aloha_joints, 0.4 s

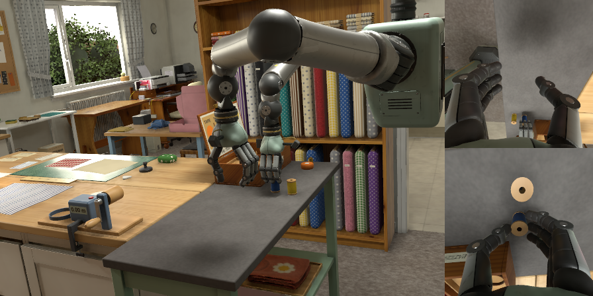R joints 100 13 -116 102 -63 5 89, 469 -22 53, -1 3 -100, 0 100 3, 26, tips 0 -22 145, 23 20 146, 0 22 147, -23 21 146. L joints 127 66 -125 121 -83 12 -41, 427 361 177, -2 0 -100, 100 -5 -2, 59, tips 0 39 145, 23 -37 147, 0 -38 147, -23 -38 147. Torso joints 801. Base. Camera -98 1359 526, 47 -85 -23, -88 -46 -10
[2.214, 1.149, -2.183, 2.118, -1.441, 0.215, -0.715, 0.47, 0.000, 0.039, 0.145, 0.023, -0.037, 0.147, 0.000, -0.038, 0.147, -0.023, -0.038, 0.147, 1.746, 0.226, -2.029, 1.789, -1.092, 0.084, 1.548, 0.21, 0.000, -0.022, 0.145, 0.023, 0.020, 0.146, 0.000, 0.022, 0.147, -0.023, 0.021, 0.146, 0.801, 0.000, 0.000, 0.000]

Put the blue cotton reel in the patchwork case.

[2.215, 1.149, -2.183, 2.119, -1.442, 0.215, -0.714, 0.48, 0.000, 0.039, 0.145, 0.023, -0.038, 0.147, 0.000, -0.038, 0.147, -0.023, -0.038, 0.147, 1.821, 0.247, -2.002, 1.830, -1.119, 0.146, 1.569, 0.07, 0.000, -0.013, 0.142, 0.023, 0.015, 0.145, 0.000, 0.013, 0.144, -0.023, 0.015, 0.145, 0.801, 0.000, 0.000, 0.000]
